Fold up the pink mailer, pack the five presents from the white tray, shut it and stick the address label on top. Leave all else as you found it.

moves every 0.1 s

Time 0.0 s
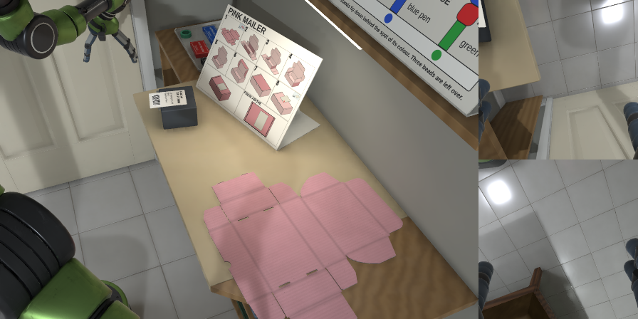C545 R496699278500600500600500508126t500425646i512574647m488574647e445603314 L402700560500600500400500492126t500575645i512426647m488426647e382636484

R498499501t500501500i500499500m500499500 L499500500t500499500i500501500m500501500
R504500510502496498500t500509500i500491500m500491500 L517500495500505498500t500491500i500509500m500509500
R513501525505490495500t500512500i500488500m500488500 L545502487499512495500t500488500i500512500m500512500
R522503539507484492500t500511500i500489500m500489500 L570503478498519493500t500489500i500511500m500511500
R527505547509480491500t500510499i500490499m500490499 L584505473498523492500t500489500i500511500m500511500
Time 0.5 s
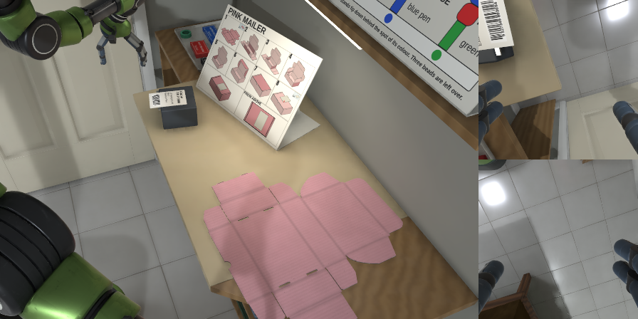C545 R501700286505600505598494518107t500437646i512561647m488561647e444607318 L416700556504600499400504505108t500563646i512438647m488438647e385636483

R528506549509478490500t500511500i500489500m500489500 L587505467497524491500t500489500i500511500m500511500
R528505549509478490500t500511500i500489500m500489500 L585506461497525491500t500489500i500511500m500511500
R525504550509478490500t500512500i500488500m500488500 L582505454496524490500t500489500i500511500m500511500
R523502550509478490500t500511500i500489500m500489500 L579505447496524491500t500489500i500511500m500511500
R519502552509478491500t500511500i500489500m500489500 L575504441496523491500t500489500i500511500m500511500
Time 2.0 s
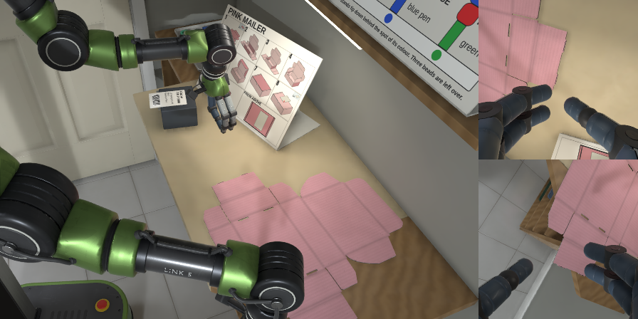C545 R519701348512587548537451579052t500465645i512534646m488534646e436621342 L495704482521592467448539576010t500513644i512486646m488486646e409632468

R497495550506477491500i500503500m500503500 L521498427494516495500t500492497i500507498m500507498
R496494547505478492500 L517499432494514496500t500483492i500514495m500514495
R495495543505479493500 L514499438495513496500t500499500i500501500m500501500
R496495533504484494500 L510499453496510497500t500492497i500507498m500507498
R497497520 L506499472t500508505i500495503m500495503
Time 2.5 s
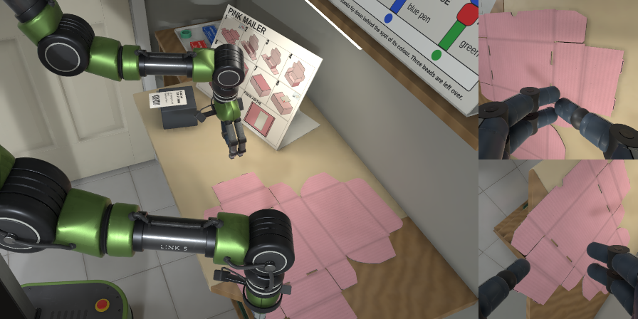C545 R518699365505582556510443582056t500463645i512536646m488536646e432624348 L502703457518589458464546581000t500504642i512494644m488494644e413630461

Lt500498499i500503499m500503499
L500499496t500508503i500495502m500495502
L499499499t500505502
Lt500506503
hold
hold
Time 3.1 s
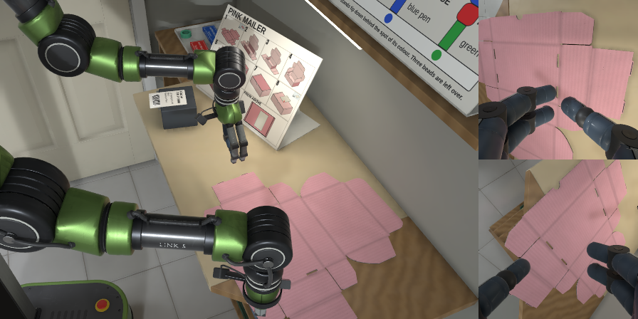C545 R517699366505582557508442581056t500463645i512536646m488536646e431625349 L503703455518588457466547581005t500512645i512489646m488489646e413630461

hold
R498498500 L498499501
hold
hold
L498499500
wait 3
B501499501
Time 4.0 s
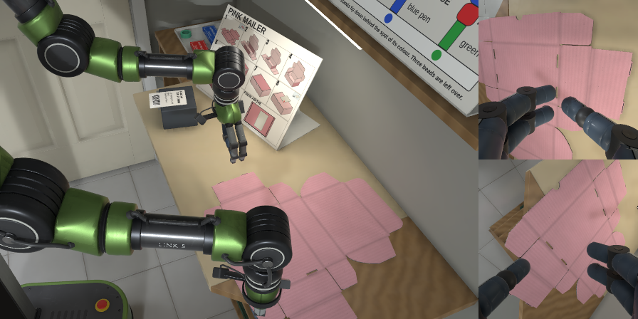C545 R517699366505582557508442581056t500463645i512536646m488536646e430625349 L502703455518588457466547581006t500512646i512489646m488489646e413630461

B506494506
B514485516
B524475528
B533467537
B540460544
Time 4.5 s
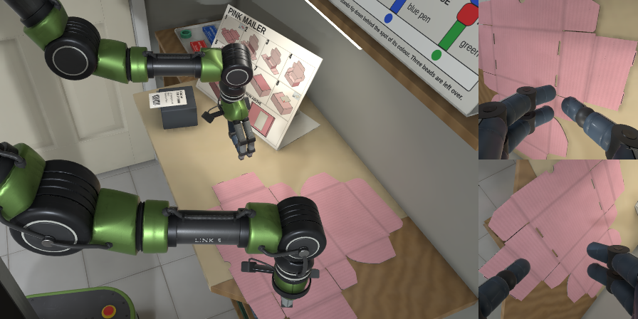C545 R528698371501582557501443582056t500463645i512536646m488536646e445624346 L507703458522588458460547579006t500512646i512489646m488489646e419630456

B544456549
R500500499 B546454551
B545456550
B541459547
B536465541
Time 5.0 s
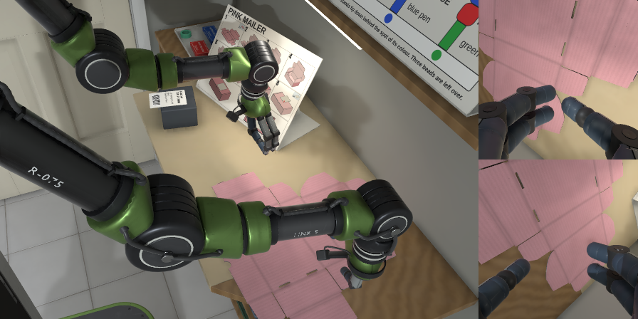C545 R561699382490582557486442580056t500463645i512536646m488536646e478625343 L523703464529589463445547570006t500512646i512489646m488489646e433630447

B528472532
B519481521
L497498501 B509490510
hold
hold
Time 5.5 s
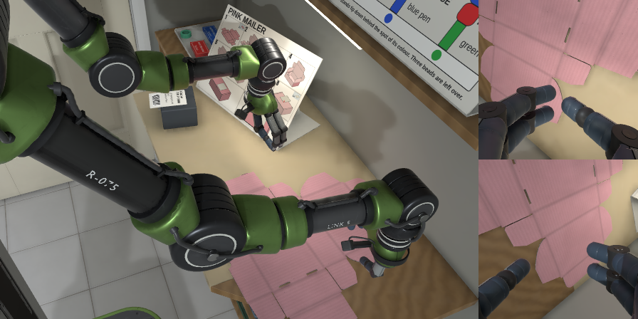C545 R568699387487582556482442580056t500463645i512536646m488536646e491625343 L526703467531588465442547567006t500512646i512489646m488489646e439631444

hold
hold
hold
hold
hold
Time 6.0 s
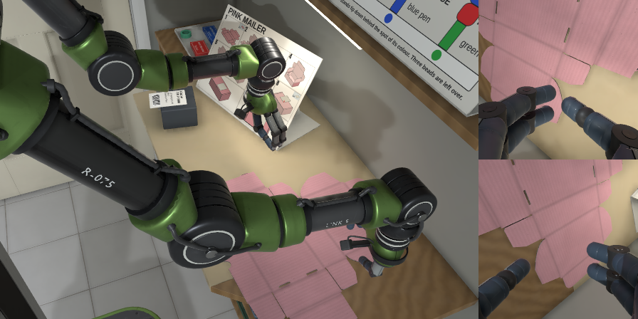C545 R568699387487582556482442580056t500463645i512536646m488536646e491625343 L527703467531588465442547567006t500512646i512489646m488489646e440630444

hold
hold
hold
hold
hold
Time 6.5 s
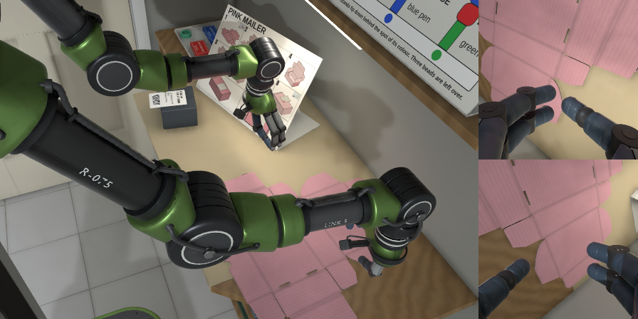C545 R568698387487582556482442580056t500463645i512536646m488536646e491625343 L526703467531588465442547567006t500512646i512489646m488489646e439630444

hold
R499502499e502502501 L499503499e502502501
R498509499e502509501 L498509499e502509501
R498518500e502517501 L498518499e502517501
R498528500e504522501 L498527500e503523501
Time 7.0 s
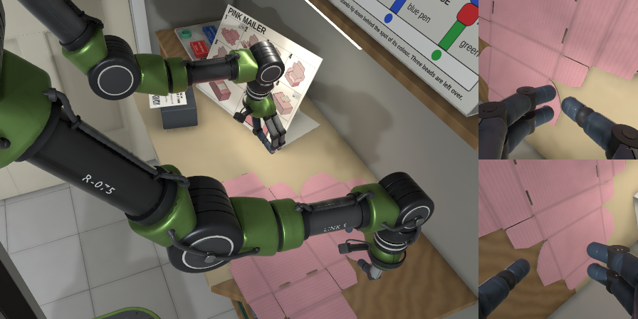C545 R568702387487582556482442580056t500463645i512536646m488536646e491627343 L526707467531588465442547567006t500512646i512489646m488489646e439633444

R499532500e504524501 L499532500e504525501
R500531500e504525501 L500531500e503526501
R500528500e503526501 L499529500e503527501
R499527499e502527501 L499527500e502527501
R498527499e502527501 L498527500e502527501
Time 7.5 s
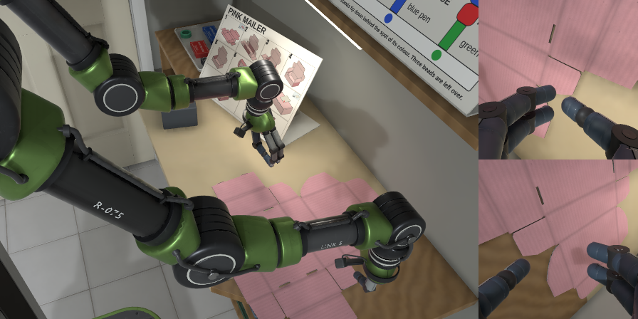C545 R568715387487582556482442580056t500463645i512536646m488536646e492638343 L526719467531588465442547567006t500512646i512489646m488489646e440643444

R498527499e502527501 L499527500e503527501
R499524500e502527501 L499524500e502528501
R499517500e501524500 L499517500e501524500
hold
L499503499
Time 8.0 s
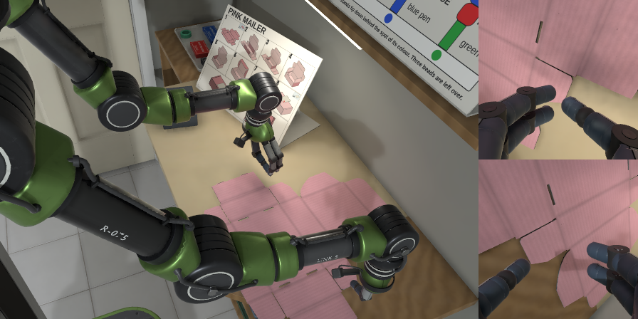C545 R568722387487582556482442580056t500463645i512536646m488536646e491648343 L526727467531588465442547567006t500512646i512489646m488489646e439654444

hold
hold
hold
hold
R500512504 L503511499
R501524508 L507522497
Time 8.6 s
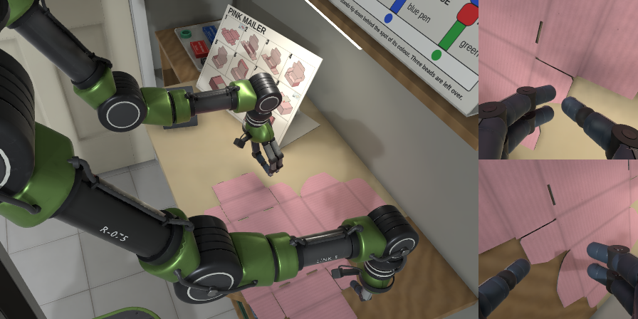C545 R568723387487582556482442580056t500463645i512536646m488536646e491649343 L526727467531588465442547567006t500512646i512489646m488489646e440654444

R500532508 L507530496
R497531506 L504528496
R486522502500501500500 L494520495500501500500
R473512500500502500500 L483511494500502500500
R460504498500504499500 L474504495500504500500
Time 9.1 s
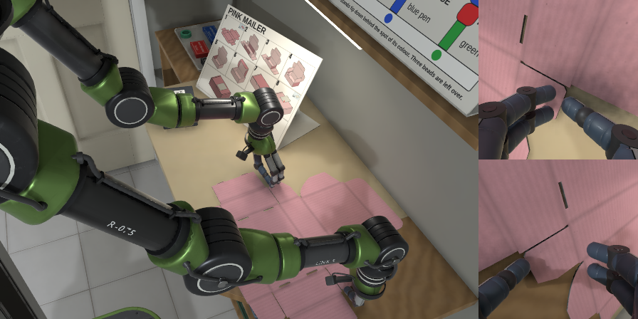C545 R566734390487582556482442580055t500464645i512536646m488536646e492647345 L527737465530588464442547567006t500512645i512489646m488489646e442652445

R453500497500505499500 L468500497500505500500
R452500496500505500500 L468500500500505500500
R457500497500505501500 L472500501500505500500
R470500498t500498501 L481500501t500501500
R483500499
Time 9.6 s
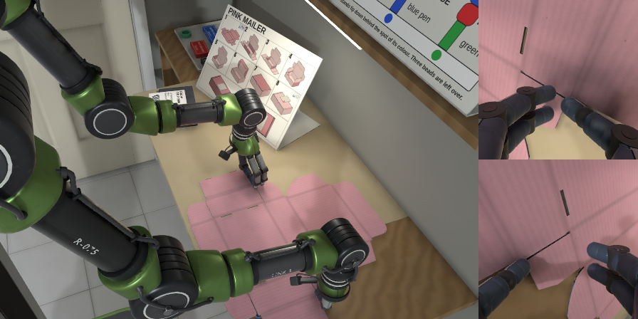C545 R549734388491582556487443581055t500464645i512536646m488536646e474658340 L516737465528588463447547571005t500511645i512489646m488489646e432657442

hold
hold
Lt500502501
Rt500498500
B499501500
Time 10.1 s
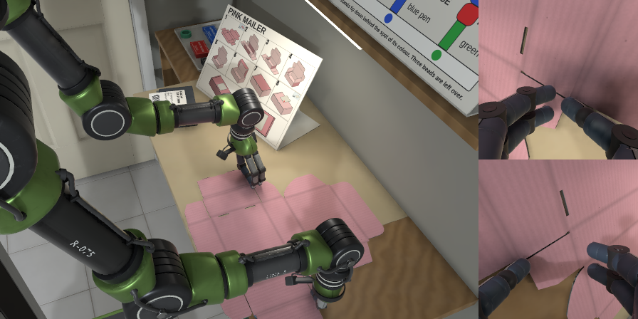C545 R548733388491582557488443581056t500464646i512536646m488536646e472658339 L515737465528588462447547571005t500511645i512489646m488489646e431658442

B493506500
B481514500
Rt500497500 Lt500503501 B468524500
B459531501
Rt500496501 B457533501
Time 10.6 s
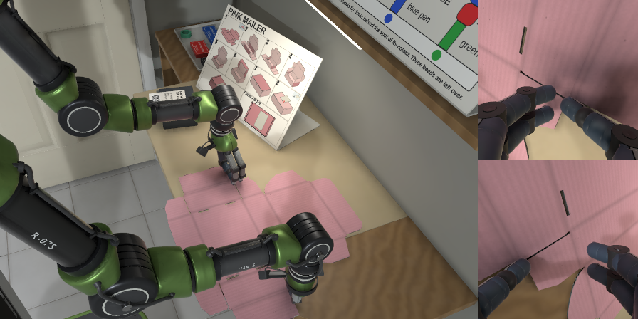C545 R531733392491582556488443581056t500463645i512536646m488536646e458659343 L498737469528588463447547571005t500512645i512489646m488489646e416658445

Rt500496501 Lt500504501 B460530501
B469524500
Rt500501500 B481515500
hold
Rt500502500 Lt500501500
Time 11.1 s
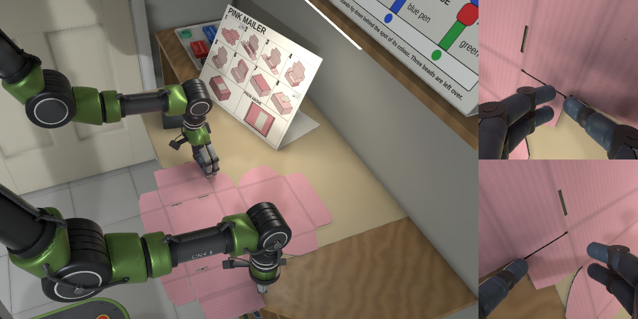C545 R516733397491582557488443581057t500463646i512536646m488536646e442658347 L484737473528588462447547571007t500513645i512489646m488489646e400658450

Rt500501500 Lt500500501
hold
R497499501500500499500
Rt500496500
hold
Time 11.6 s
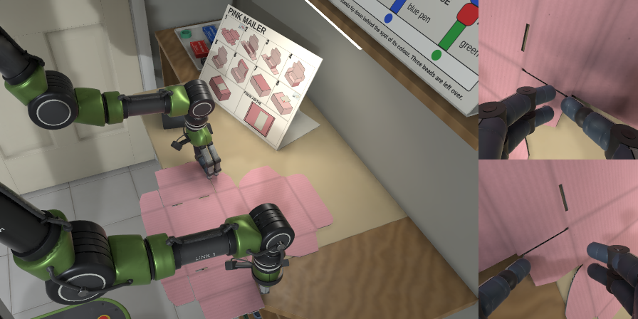C545 R517734397491582556488443581055t500464645i512536646m488536646e442659347 L484737473528588462447547571005t500511646i512489646m488489646e401658450

Rt500497500
Lt500503501
hold
hold
R506496496 L493481493501500499500
R514493493501501500500t500497500 L486464483502501498500
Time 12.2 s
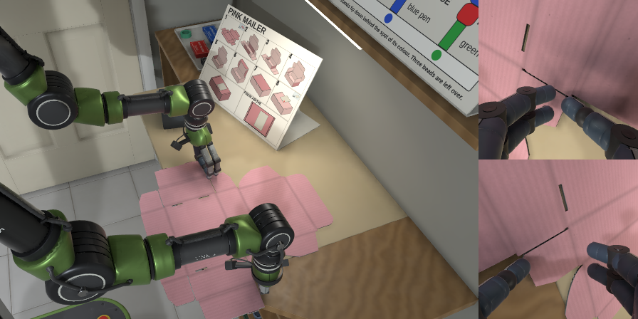C545 R517734396491582556488443581056t500464645i512536646m488536646e442658347 L484737473528588463447547571007t500513646i512489646m488489646e400658449

R520492493503503500500t500497501 L473462465504502496500t500501500
R522492495506505500500t500500501 L461473449506503495500t500499499
R520494498508507500500t500501500 L452487437507503495500
R519495501509508500500t500502500 L449494433507504494500
R518496502509509499500 L448497432507504494500t500499500
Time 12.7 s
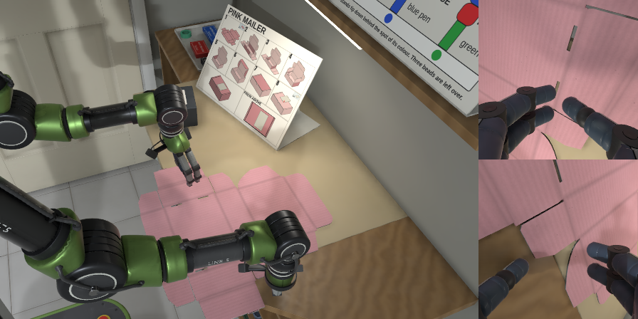C545 R526731395495577563493437577057t500462646i512536646m488536646e448656347 L471727454532590469452543576007t500513646i512489646m488489646e377664439

R518496503509509499500 L449499433506504494500
R517496503509509500500 L451504435505503494500
R518496504509509500500 L456512440505503495500
R517497506509509500500 L468524452
R516498508508509500500 L481534465
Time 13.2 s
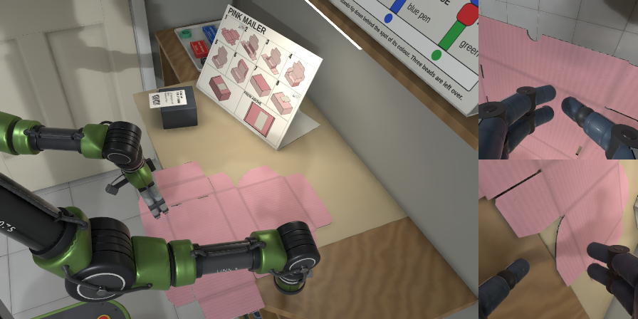C545 R533730397503569572502428569056t500463646i512536646m488536646e452654346 L454730429537590476458539582006t500512646i512489646m488489646e355663438

R513499512507507500500 L492536479
R509502515505505500500 L497532489
R504503516 L499521495
R501503517
R499501521 L499504499
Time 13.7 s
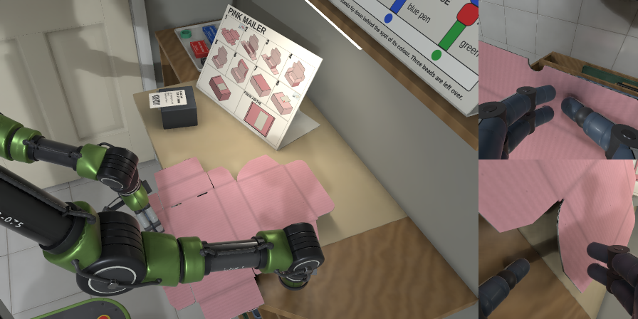C545 R537730403508564576507423564056t500463646i512536646m488536646e455652348 L452741424537590476459540582006t500512646i512489646m488489646e356664439

R499500527 Lt500501500
R499499532
R499500534
R498500533
R498500529 L500497500
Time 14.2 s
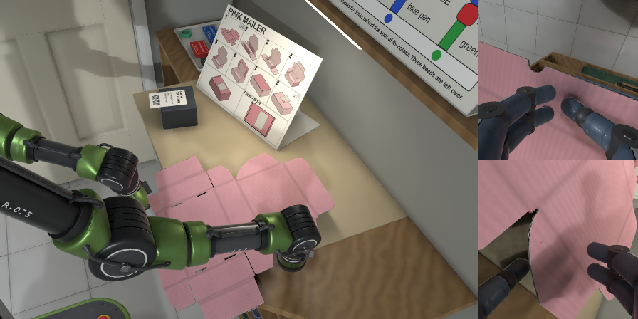C545 R537731415508564576507423564056t500463646i512536646m488536646e459650354 L452741424537590475459540582005t500511645i512489646m488489646e356664439

R498500520 L504483502500500499500
R498500511 L510468504501500498500t500502500
R499499504 L522463506504501495500t500501500
L533468507507502493500
L543479508509503490500t500499500
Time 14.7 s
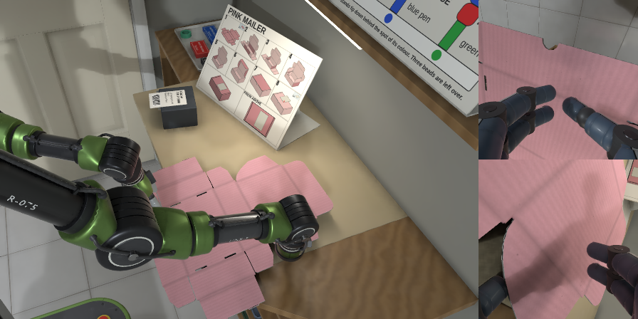C545 R536731420508564576507423564056t500463646i512536646m488536646e460648356 L457732426540589478461539584007t500513645i512489646m488489646e358664439

Rt500500499 L548488507510503489500
L548498508510504488500
L545506507510503489500
L532517506507502491500
R497496499501499499500 L519526503
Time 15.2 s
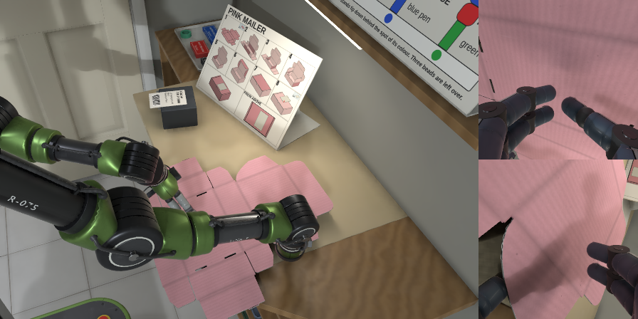C545 R536731420508564576507423564057t500463645i512536646m488536646e460648356 L475730429551585487469533589006t500512645i512489646m488489646e368664437

R491480496503490495500t500501500 L508529501502501497500
R483462492506479489500 L503526501
R472451487508471481500 L500517500
R463451484510468474500 Lt500504502
R451458480510472467500t500502500
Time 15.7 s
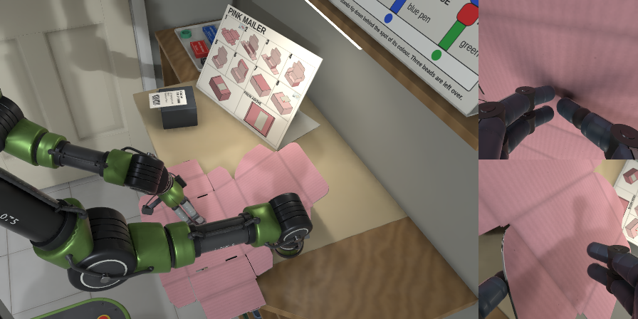C545 R529718417498558582478420556058t500461645i512536646m488536646e448656350 L479737430555583488471532590002t500507643i512488646m488489646e371664436

R441465477511478462500 L498511499t500500501i500503500m500504499
R431475474512487458500 Lt500495498i500507498m500507497
R424484474514494457500t500504500 Lt500492496i500509497m500510496
R424497475515498459500 Lt500493497i500508498m500507497
R432506477515500463500 Lt500508504i500498504m500495503
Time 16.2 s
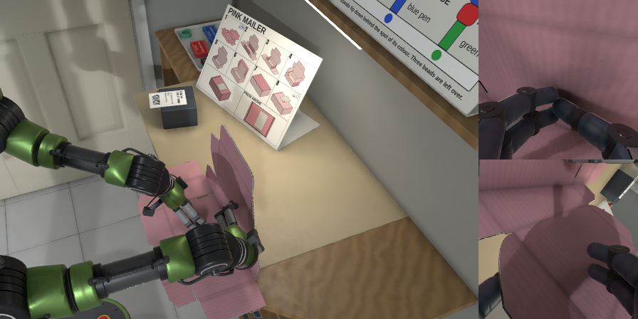C545 R507709408506545589432436536058t500461645i512536646m488536646e407664333 L479738429555583488472532590000t500503641i512491643m488495644e372664436

R453508483511501474500t500505500 Lm500494503
Li500496505
Lt500507503i500496505
Rt500503500 Lt500507502m500499500
Rt500502500 Lt500508503
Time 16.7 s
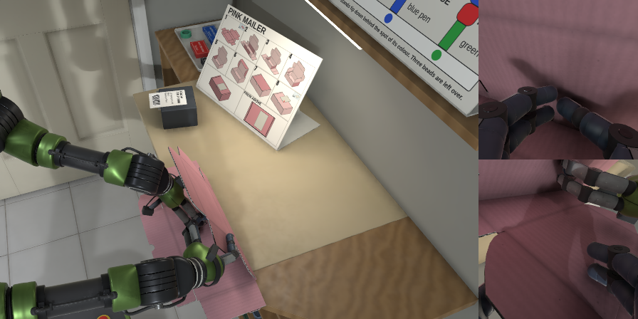C545 R493711402517530594417454530055t500464646i512536646m488536646e391662327 L479737430555583488472532590000t500507644i512491645m488489647e371664436

Lt500509503i500495504
R503499502499500502500t500501500 Lt500509503
R522494511495499513500t500500501 Lt500510503i500494504
R546490519491500526500t500499500 Lt500511503i500493504
R567493525486500536500 Lt500511504
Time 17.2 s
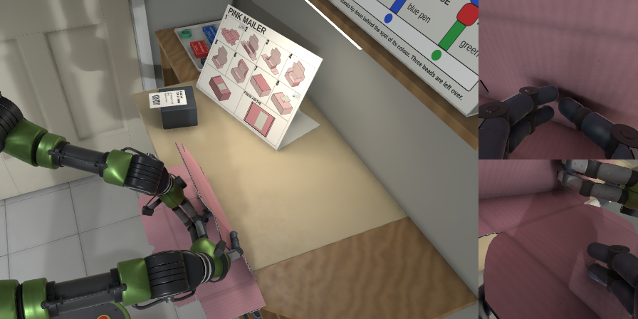C545 R495710404514533593419449530055t500465646i512536646m488536646e398663330 L479737430555583488472532590001t500509644i512491646m488489647e371664436

R576501525484503541500 Lt500511504i500492504
R573514519487512536500 Lt500512504
R562526511491521528500 Li500491504
R538538495495525518500t500499500 Lt500513505i500491505
R514544481497523510500 Lt500514505
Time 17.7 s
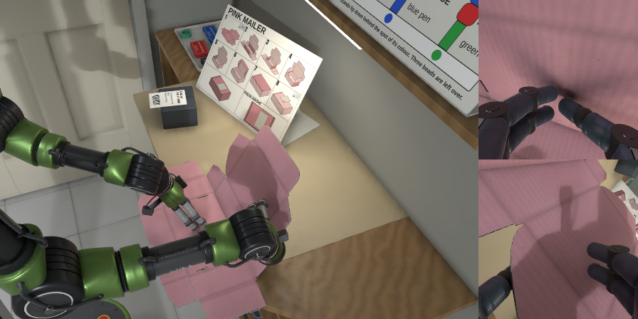C545 R523716412507552585458424550055t500464646i512536646m488536646e432662343 L479737430555583488472532590002t500509644i512491646m488489647e371664436

R491543470 Li500490505
R477536467499508501500 Lt500515505
R467515473 Lt500516505i500489504
R462494485 Li500488504
R460478500 Lt500517505
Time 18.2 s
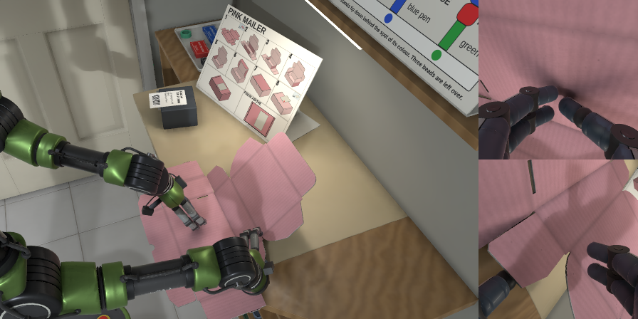C545 R516727401517553583468423556056t500463646i512536646m488536646e422664338 L479737430555583488472532590002t500509644i512491646m488489647e371664436

R461474514 Lt500518505i500487504
R466480528 Li500489504
R473487538 Lt500519506
R483498543t500501499 Lt500520506i500498501
R493508544t500502499 Lt500521506i500501499
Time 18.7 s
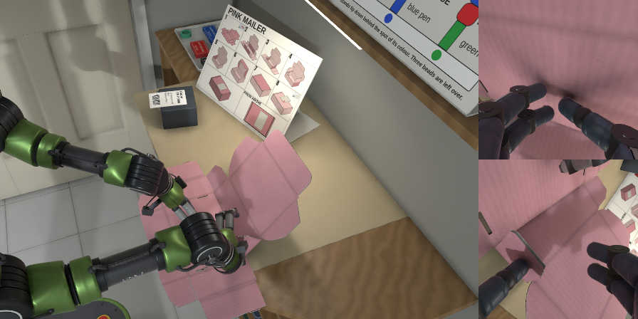C545 R503720410517554583468424556057t500462646i512536646m488536646e412664335 L479737430555583488472532591007t500509644i512480650m488489647e371664436

R502515539 Li500503498
R508518531 Lt500522506i500505498
R508515520 Lt500523507i500507498
Li500506498
Lt500524507i500505498
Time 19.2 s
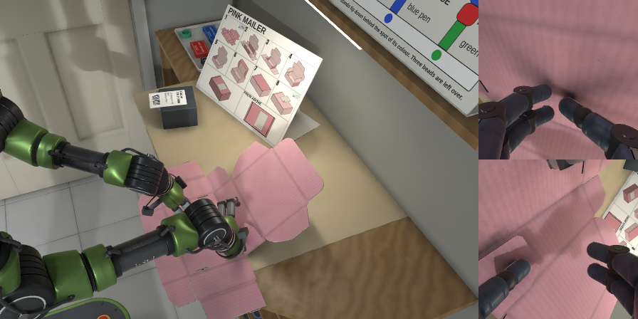C545 R504725422517553583468423556056t500464645i512536646m488536646e419664340 L479737430555583488472531591005t500509644i512486648m488489647e371664436

Rt500500501
Lt500525506
hold
Lt500525506
Rt500499500 Lt500526506
R501501501
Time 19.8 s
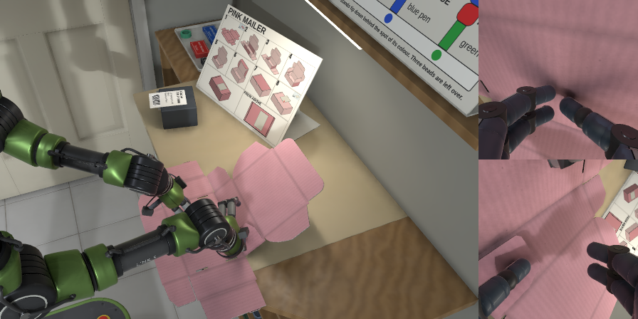C545 R504726422517553583468423556056t500464646i512536646m488536646e419664340 L479737429555583488472531591004t500510645i512489647m488489647e371664436

R502502502 Lt500527507
hold
hold
Rt500499500 Lt500528506
hold
hold
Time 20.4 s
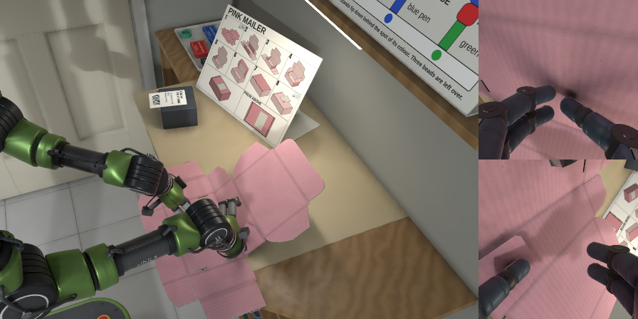C545 R505726422517553583468423556056t500463646i512536646m488536646e420664340 L479737429555583488472532591005t500511645i512489647m488489647e371664436

R500490489500499500500t500506500i500494500m500494500 L495489506499499502500t500534504i500495500m500494500
R500480477500498500500t500512500i500488500m500488500 L492467512496499502500t500545501i500486500m500486500
R502476466t500512500i500488500m500488500 L489450523487498501500t500551497i500478500m500478500
R501478463499499500500t500512500i500488500m500488500 L489441532478498499500t500528495i500479500m500479500
R487486463495498502500t500512500i500488500m500488500 L488442540471497498500t500494498
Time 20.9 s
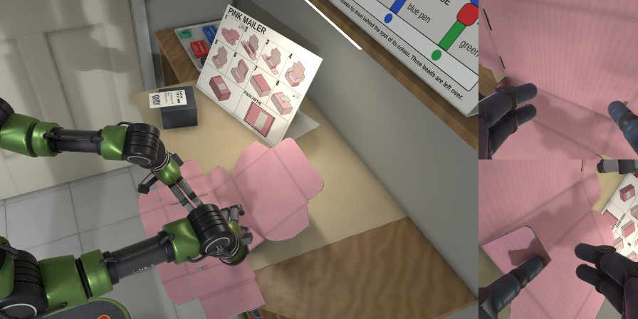C545 R506719412515554583467424556029t500477646i512523647m488523647e416664337 L476723436554581478469544584074t500560645i512468647m488469647e366665437

R470492466490497504500t500512500i500488500m500488500 L489449547469497496500t500480501
R457498471484496507500t500501500i500498500m500498500 L494466556473498493500t500480501
R454501480481495508500t500509497i500493498m500493498 L499484564479499490500t500489500
R465507501479496508500t500504500i500497500m500497500 L504500570486500487500
R479514523479496507500t500509497i500493498m500493498 L508512570491499485500
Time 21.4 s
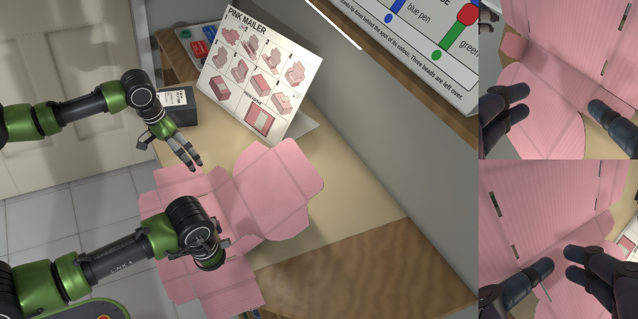C545 R491720404506572569470435570008t500488645i512513646m488513646e408664333 L475713459563563455475572565057t500538646i512464647m488464647e365664435

R493519542479497506500t500517492i500487495m500487495 L516525563495499487500
R499523550481497505500t500499501i500498501m500498501 L525536553497499490500
R502528544484498504500t500503499i500497499m500497499 L535546538
R501533533489499503500t500491505i500504503m500504503 L538550525500499497500
R500534518 L529538513
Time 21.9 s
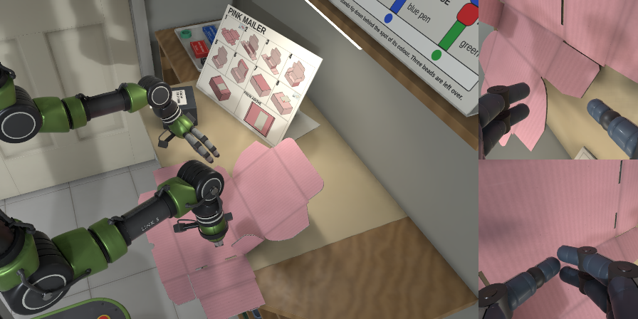C545 R491731420499586551471451582000t500492644i512508645m488508645e423663345 L486728477570553452484577562057t500538646i512464647m488464647e379664444

R499531508i500503502m500503502 L517522501
R499525502499499500500 L510506480
R499519499t500499500 L507497461
R499512499 L500485456
Rt500495502 L491475461
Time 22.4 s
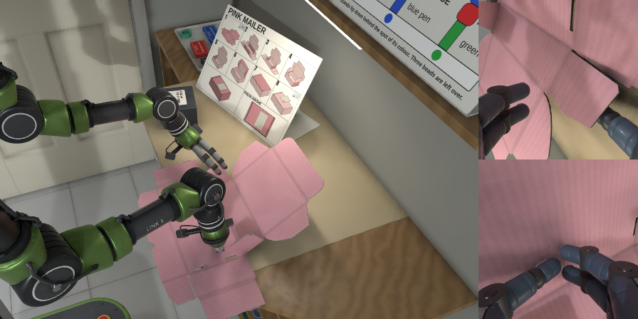C545 R491738421499586550471452582000t500495642i512510647m488510647e426662349 L490729468570554453483576562057t500538646i512464647m488464647e381663444

Rt500492504 L486469465
R498506501t500489505 L486469463t500499500
Rt500487506 L494476458
Rt500486506 L504485455t500498500
Rt500484507 L515498457t500497500
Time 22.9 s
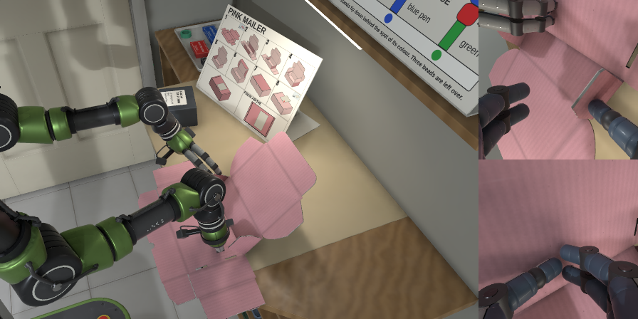C545 R491738420499586550470452583000t500495642i512510647m488510647e426662349 L487720454570554454483576563058t500539646i512464647m488464647e371664438

Rt500483507 L523510462
Rt500481507 L526519472
Rt500480507 L523520482
Rt500479508 L505506498
Rt500478508 L485490512499500500500
